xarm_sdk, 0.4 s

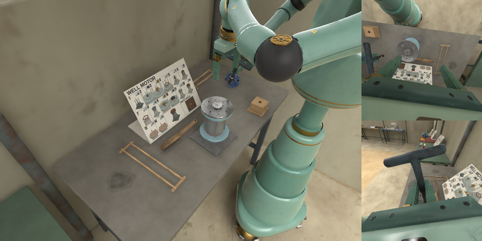R 359 -73 362, 40 86 -31, 91 -32 28, 17. L 394 136 490, 0 0 -100, 54 84 0, 99. Base. Camera 374 871 952, 18 -69 -70, -97 -24 -1
right.set_servo_cartesian([358.5, -73.5, 362.5, 138.0, -65.0, 110.0])
right.set_gripper_position(129)
left.set_servo_cartesian([393.9, 135.8, 489.8, -180.0, 0.0, 147.5])
left.set_gripper_position(767)
base.move(0.0, 0.0, 0.0)

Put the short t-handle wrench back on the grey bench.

right.set_servo_cartesian([360.0, -118.3, 362.7, 143.5, -52.3, 116.0])
right.set_gripper_position(0)
left.set_servo_cartesian([407.0, 196.5, 493.2, -179.9, -0.4, 152.4])
left.set_gripper_position(848)
